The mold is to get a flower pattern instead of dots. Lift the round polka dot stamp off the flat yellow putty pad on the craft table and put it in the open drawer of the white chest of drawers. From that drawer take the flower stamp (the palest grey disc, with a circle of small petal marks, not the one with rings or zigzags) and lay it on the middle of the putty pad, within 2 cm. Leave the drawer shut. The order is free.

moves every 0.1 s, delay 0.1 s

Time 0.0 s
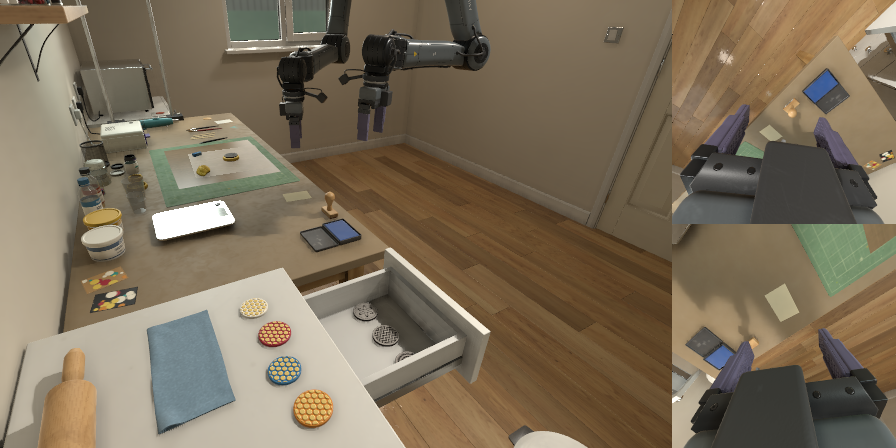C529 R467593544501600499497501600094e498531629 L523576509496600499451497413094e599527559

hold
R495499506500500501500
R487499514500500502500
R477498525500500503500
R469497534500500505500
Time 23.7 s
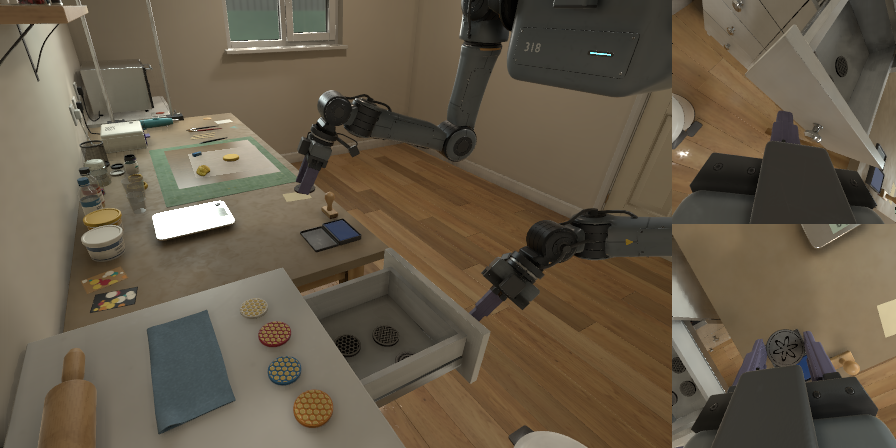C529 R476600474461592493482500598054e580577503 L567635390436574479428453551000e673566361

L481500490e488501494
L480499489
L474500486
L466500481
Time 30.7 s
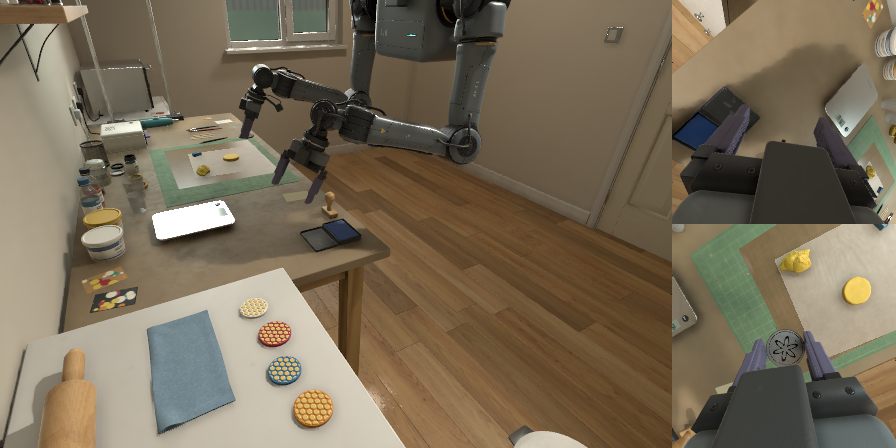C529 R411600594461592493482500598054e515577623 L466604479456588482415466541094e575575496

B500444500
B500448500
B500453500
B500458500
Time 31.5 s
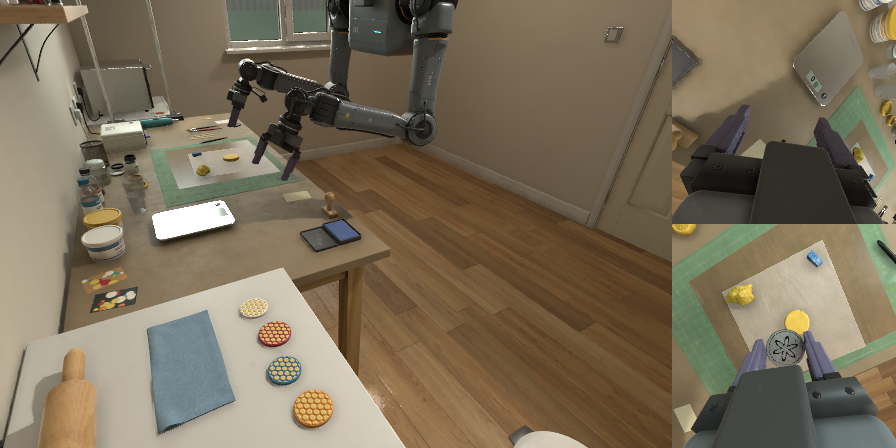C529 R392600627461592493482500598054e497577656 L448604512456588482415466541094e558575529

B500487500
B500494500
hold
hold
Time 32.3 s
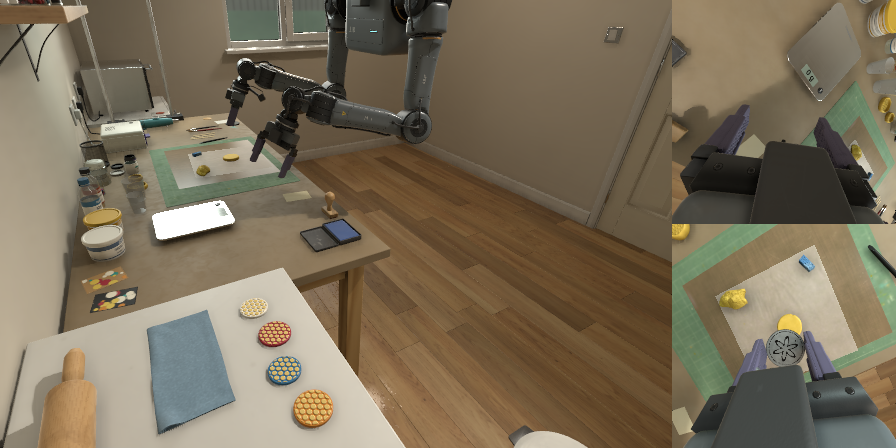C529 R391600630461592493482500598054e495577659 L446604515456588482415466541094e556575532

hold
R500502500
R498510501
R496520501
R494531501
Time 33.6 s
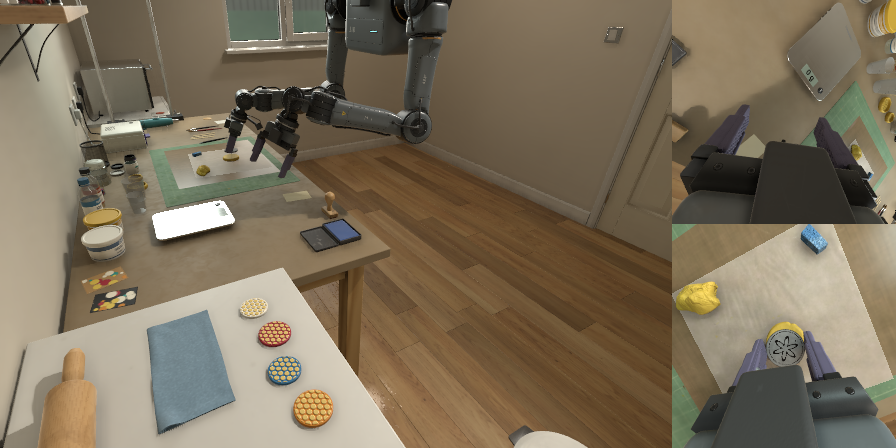C529 R385630631461592493482500598054e493577659 L446604515456588482415466541094e556575532

R498511500500501499526
R499506500
R500502500500500500500
hold
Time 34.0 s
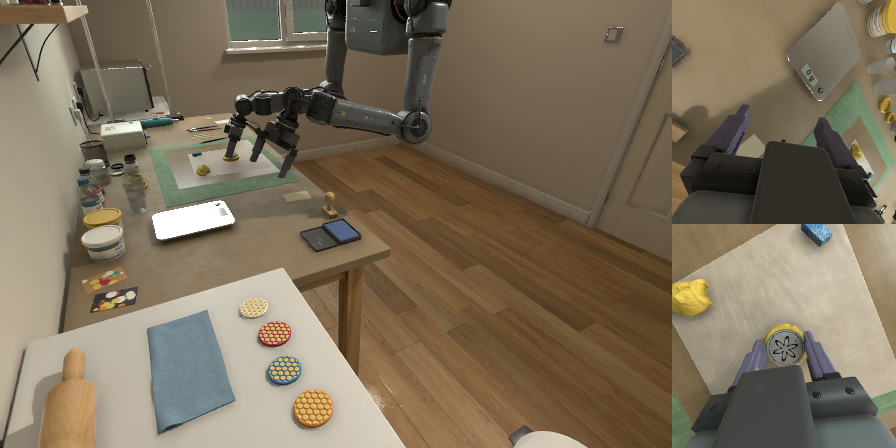C529 R384634631462592493483500599054e493577659 L446604515456588482415466541094e556575532

hold
hold
hold
hold
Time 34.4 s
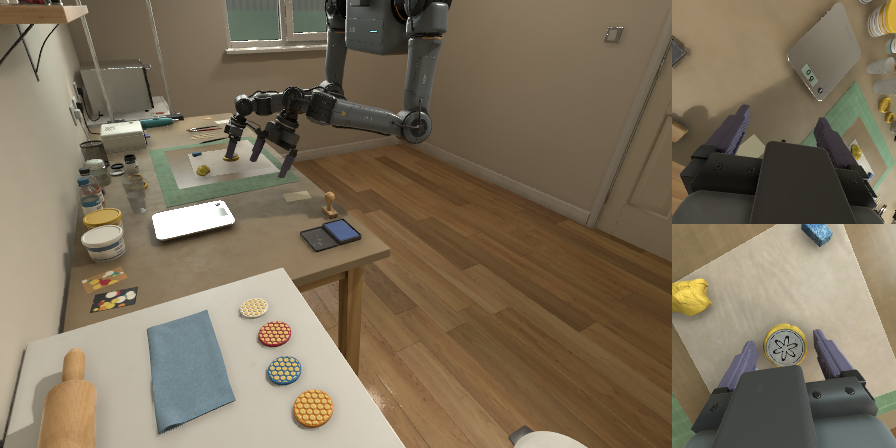C529 R385634631462592493483500598080e493577659 L446604515456588482415466541094e556575532

R502489500
R506476500500500500514
R513466502
R520461504
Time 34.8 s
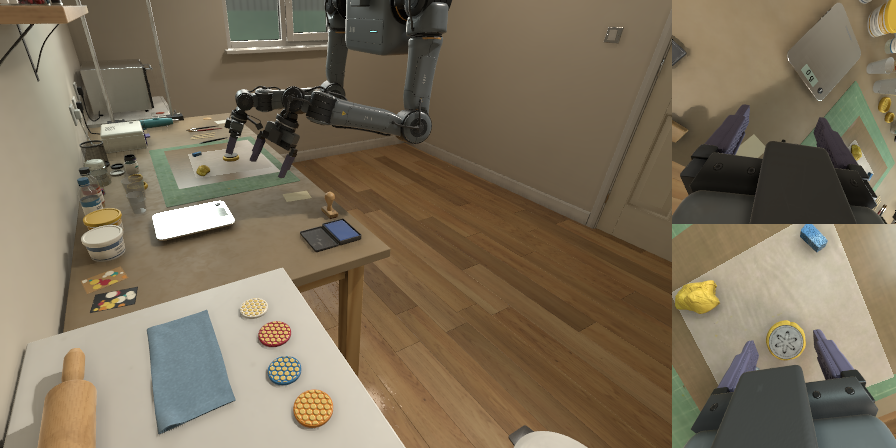C529 R387625632462592493483500598087e496577660 L446604515456588482415466541094e556575532

R525460504
R525463504
R519472503
R513481502
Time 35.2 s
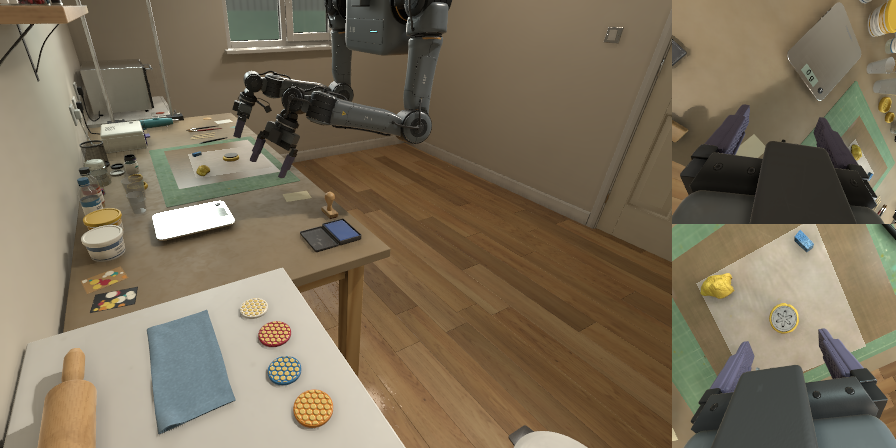C529 R398609633461592493483500598094e504577661 L446604515456588482415466541094e556575532

R507490501
hold
hold
hold
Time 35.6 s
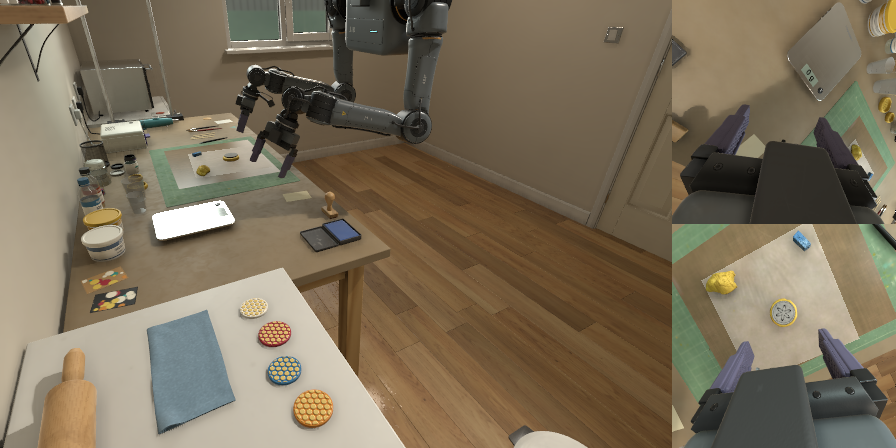C529 R399607634462592493483500598094e505577662 L446604515456588482415466541094e556575532

hold
hold
hold
hold
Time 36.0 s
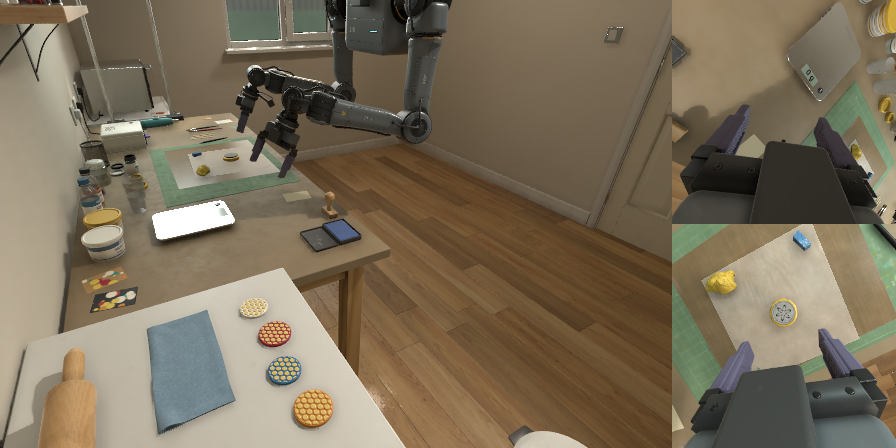C529 R399607634462592493483500598094e505577662 L446604515456588482415466541094e556575532

hold
hold
hold
hold
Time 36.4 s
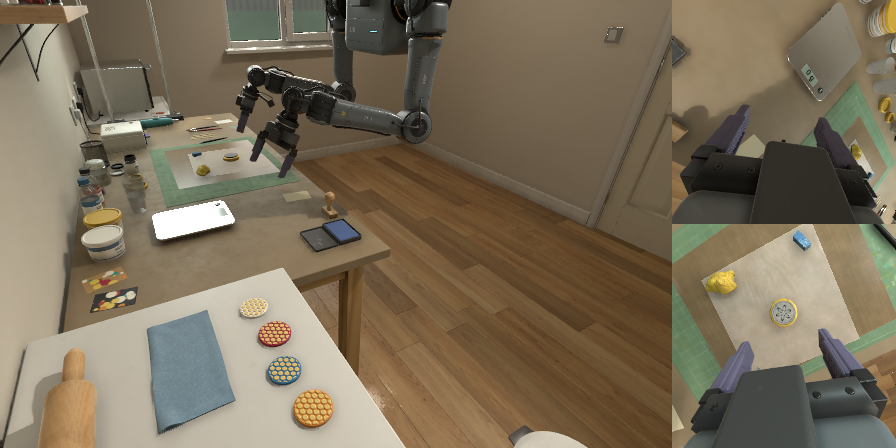C529 R399607634462592493483500598094e505577662 L446604515456588482415466541094e556575532

done
